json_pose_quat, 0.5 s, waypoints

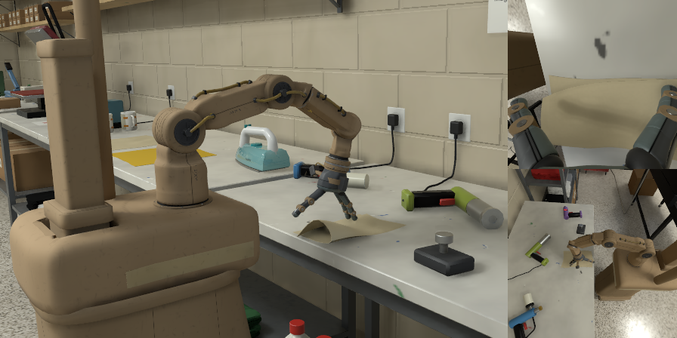R 420 -1 20, -23 10 -97, 97 3 -23, 106, tips 0 -88 105, 10 86 108, -10 90 105. Camera -464 -1129 445, 51 83 -20, 85 -53 -4
{"arm": {"position": [0.420, -0.001, 0.020], "rotation": [0.119, -0.694, -0.709, 0.044], "gripper": 0.106, "thumb": [0.000, -0.088, 0.105], "index": [0.010, 0.086, 0.108], "middle": [-0.010, 0.090, 0.105]}}

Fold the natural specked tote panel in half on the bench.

{"arm": {"position": [0.419, -0.028, 0.024], "rotation": [0.125, -0.584, -0.796, 0.100], "thumb": [0.000, -0.094, 0.099], "index": [0.010, 0.094, 0.101], "middle": [-0.010, 0.095, 0.099]}}
